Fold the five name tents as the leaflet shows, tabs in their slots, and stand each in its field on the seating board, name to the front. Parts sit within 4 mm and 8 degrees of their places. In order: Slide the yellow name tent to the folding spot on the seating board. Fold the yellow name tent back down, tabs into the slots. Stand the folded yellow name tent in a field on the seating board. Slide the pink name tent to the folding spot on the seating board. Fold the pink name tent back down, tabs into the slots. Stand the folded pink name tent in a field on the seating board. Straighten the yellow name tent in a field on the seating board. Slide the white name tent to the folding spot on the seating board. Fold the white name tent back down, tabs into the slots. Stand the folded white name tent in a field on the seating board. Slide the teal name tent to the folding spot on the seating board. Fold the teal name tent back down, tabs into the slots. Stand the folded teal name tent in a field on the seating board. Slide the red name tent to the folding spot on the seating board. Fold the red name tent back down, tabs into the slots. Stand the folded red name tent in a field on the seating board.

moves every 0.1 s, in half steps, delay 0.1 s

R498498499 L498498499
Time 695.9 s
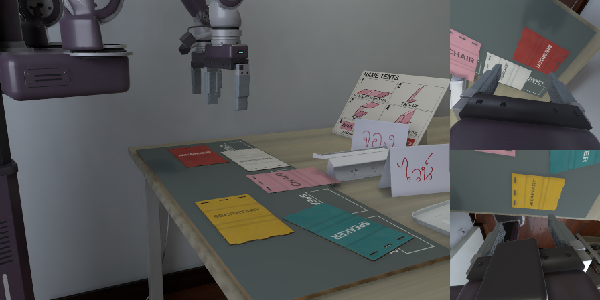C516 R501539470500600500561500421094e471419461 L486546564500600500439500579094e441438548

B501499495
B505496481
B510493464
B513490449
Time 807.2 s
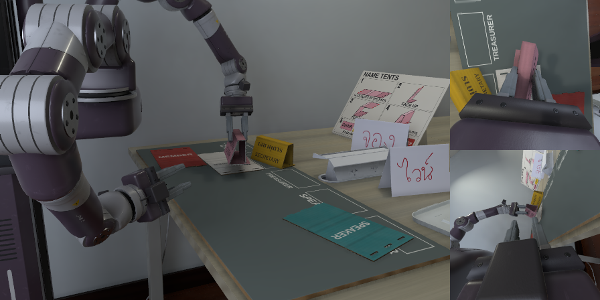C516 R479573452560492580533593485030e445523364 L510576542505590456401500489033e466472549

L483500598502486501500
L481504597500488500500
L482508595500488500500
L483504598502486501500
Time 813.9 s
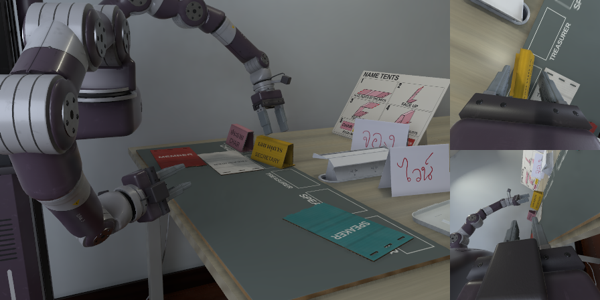C516 R479573452560492580533593485030e445523364 L542575560527590466421500438056e475484557

L499522502500500500497
L501528503
L501532503500502500496
L499530504
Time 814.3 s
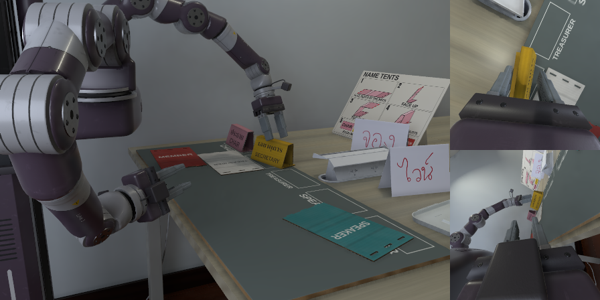C516 R479573452560492580533593485030e445523364 L543580561526590465421500439049e476488557

L499526504501500498496
L497520501
L496514501
hold
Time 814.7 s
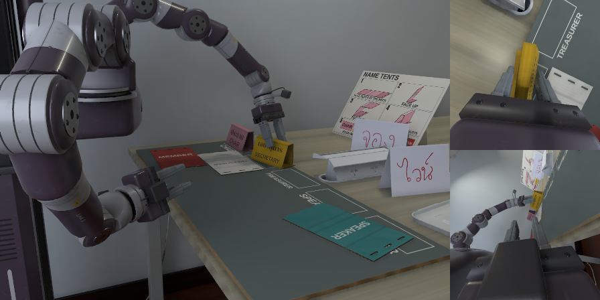C516 R479573452560492580533593485030e445523364 L543586561527590465421500439046e477493558

hold
hold
L498500499500500500497
hold
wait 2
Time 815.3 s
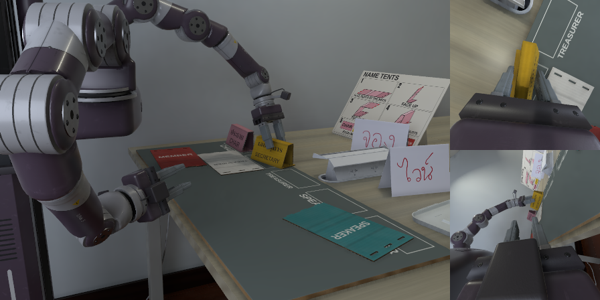C516 R479573452560492580533593485030e445523364 L543586561527590466421500439046e477494558

L497498501500500500497
hold
L497498501500500500497
hold
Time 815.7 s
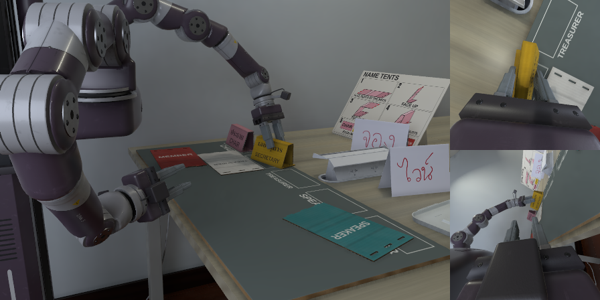C516 R479573452560492580533593485030e445523364 L543586561527590466421500439036e477494558

L500498500498500499497
hold
L497498501500500500497
hold
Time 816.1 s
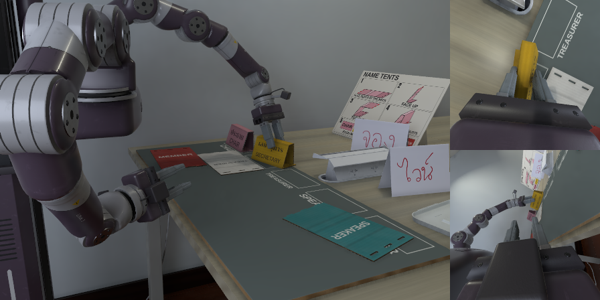C516 R479573452560492580533593485030e445523364 L543586561527590465421500439034e477494558

L498500499
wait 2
L498496499
L498490499
L497484501501502498500
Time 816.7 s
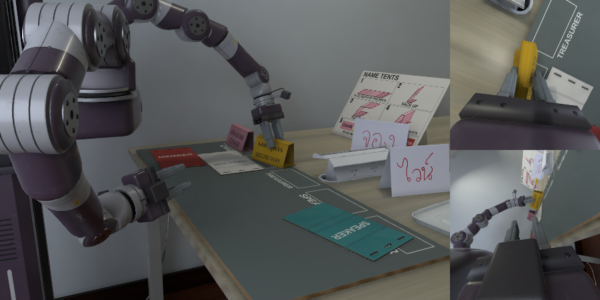C516 R479573452560492580533593485030e445523364 L543586561526590465421500439033e477493558

L495480502500504500500
L487486506500510500500
L482492509500516500497
L482496509500518500500
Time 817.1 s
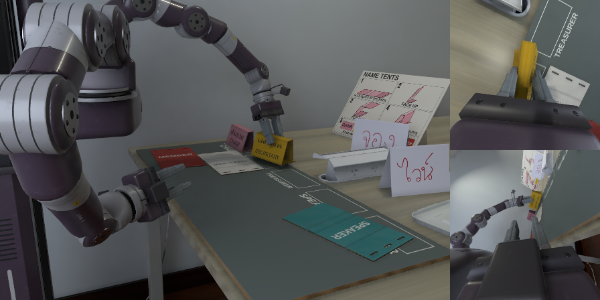C516 R479573452560492580533593485030e445523364 L542583561525590464419500442033e476491558

L482498509500518500500
L480498510500518500500
L480498510500516500500
L483502507500514500500
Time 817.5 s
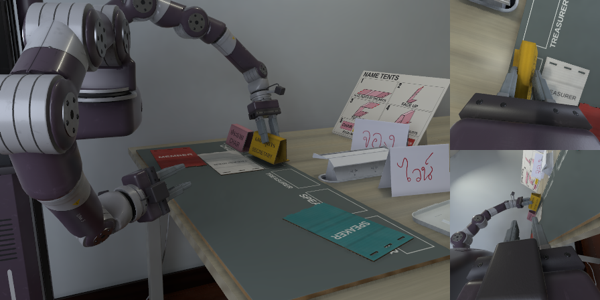C516 R479573452560492580533593485030e445523364 L538583563521590462411500453033e475491560

L487506506500512500500
L492508504
L495508502
hold
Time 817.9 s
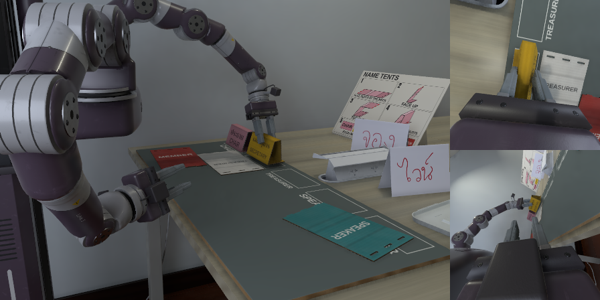C516 R479573452560492580533593485030e445523364 L535584564517590460408500461033e475493561

hold
hold
L498500499500502500500
L497502501
L497504501500502500500
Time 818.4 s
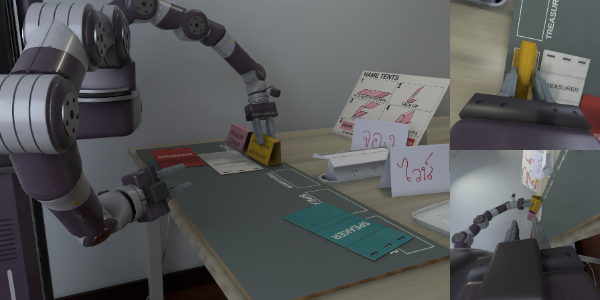C516 R479573452560492580533593485030e445523364 L535585564517590460408500461033e475493561

L497504501
L498504499500502500500
L496502499
L496502499
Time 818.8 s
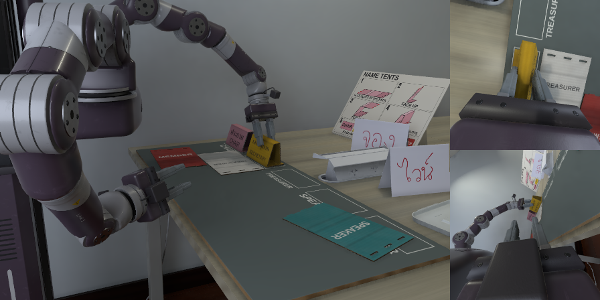C516 R479573452560492580533593485030e445523364 L535586565516590460407500463033e475495562

hold
hold
L497502501498500499513
hold
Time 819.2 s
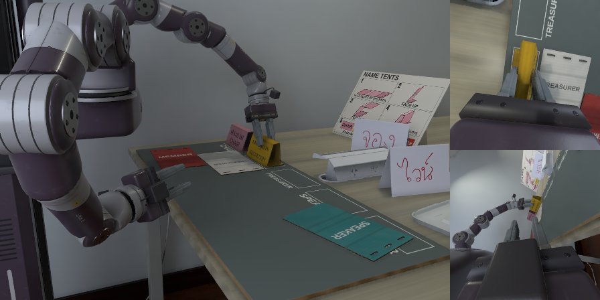C516 R479573452560492580533593485030e445523364 L535586564516590460407500463033e475495561

L498502499500500500500
hold
hold
hold
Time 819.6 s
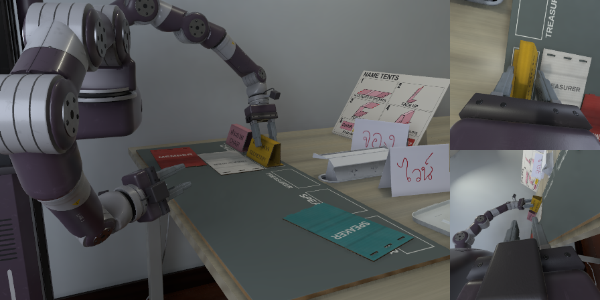C516 R479573452560492580533593485030e445523364 L535586564516590459407500463046e475495562

R503498503497496497503 L497488501500500500506
R508498507494492494505 L497478501500500500511
R513498511493490491500 L500466500
R516500514489488488500 L501456498500500500505
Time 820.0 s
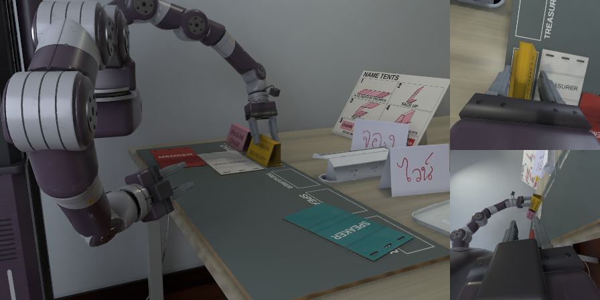C516 R481573453555493583538591483035e455522364 L535582564516590459407500463057e475492561

R522498516486482485500 L497444501
R526496517483480481505 L488440504498502499505
R526496522481478481500 L470452507494506500500
R526496524481478481500 L449466506490510499506
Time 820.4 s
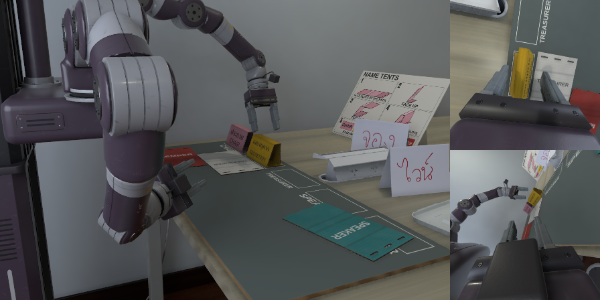C516 R486572456543496590550585480040e474519369 L534572565516590459407500464067e473485561

R526498522482478479500 L439476506487512500500
R525498519482478479505 L434480507485514499505
R527498520482478479500 L432482508485514499500
R527500520481480481500 L430482507487514500506
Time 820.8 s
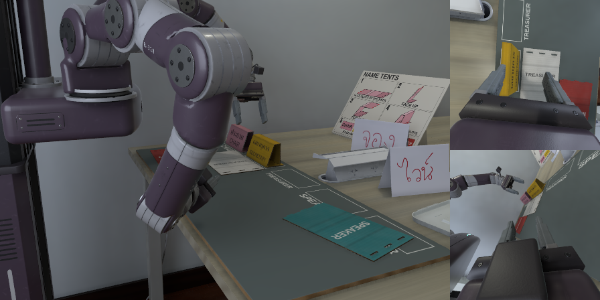C516 R492572461527503596565573479045e495510381 L521567566513585450404499472078e467478564

R527502520481480481500e563462558 L430482507487514500500
R526500522482478479505 L432484506485514499505
R526500522484478480500 L439486506487512500500
R528500518483478481500 L447488505489510501505
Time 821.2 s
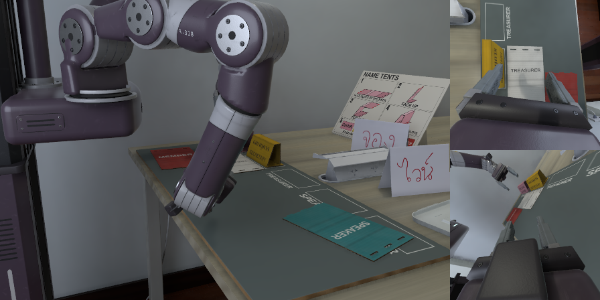C516 R498573466512514598578560482050e509501394 L507564567509580441402498481089e461474568

R528500516481478481500 L459488503494508500500
R528498516482478479504 L470492500496506501500
R528498518482478479500 L485494501
R528498524481478481503 L494498500497502501500
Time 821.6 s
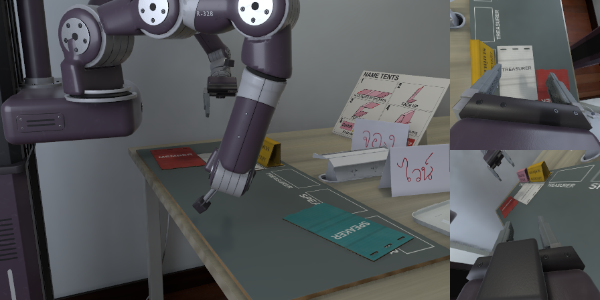C516 R504573470498526597588546489054e515491407 L500562568507578437401497486094e457472569

R522504541481478481500
R515506560483478481500
R510508575483478481500
R509510585483480481505
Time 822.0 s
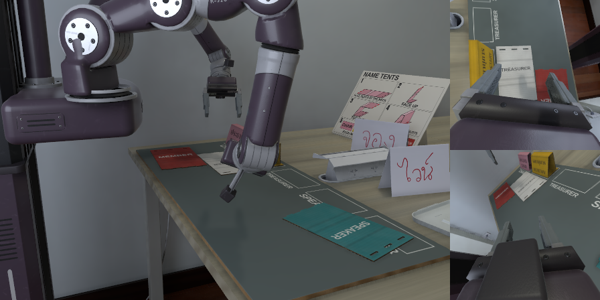C516 R509574482486541590595531501057e519481429 L500562568506577437401497487094e457473570

R507508589483480481500
R505508590483480481500
R507508589484480480500
R510508588484480480504
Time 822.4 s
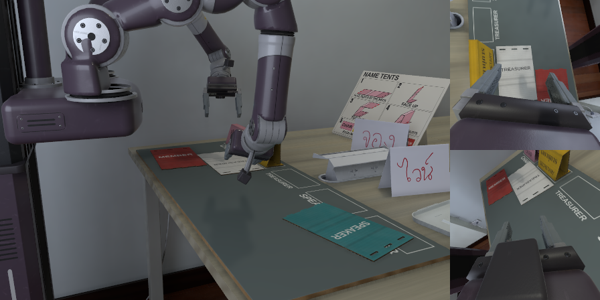C516 R511576499479553582597520512062e518477447 L500562568506577437401497487094e457473570

R512510589483480481500
R510512588483480481503
R508510587483480481500
R506508587483480481500
